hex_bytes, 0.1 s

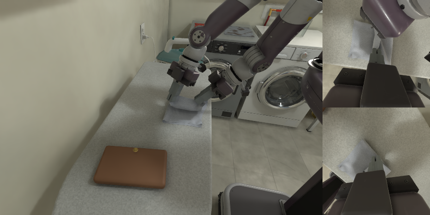R 50 380 534, -35 92 -19, -71 -12 69, 2. L 150 379 528, -63 77 13, 19 0 98, 2. Camera 1314, 2 62 78, 100 -3 0

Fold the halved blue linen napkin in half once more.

8047EF81A800800800FB97F37EB80D800800800FFF
